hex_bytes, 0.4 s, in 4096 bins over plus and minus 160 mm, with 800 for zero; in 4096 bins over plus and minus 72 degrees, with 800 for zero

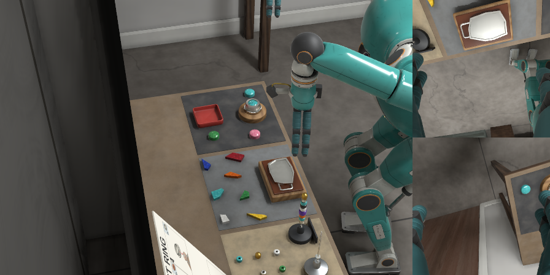R 173 1062 1726, 0 100 0, -5 0 -100, 126, tips 0 -75 146, 12 74 147, -12 74 147. L 202 1110 1217, 0 100 1, 7 -1 100, 126, tips 0 75 145, 12 -74 147, -12 -74 147. Camera 1305, -1 68 73, 100 2 0

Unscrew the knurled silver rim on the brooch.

8008008008008008000008008008008008008008008008009769959BB78C808A2A000800800800800800800800800800
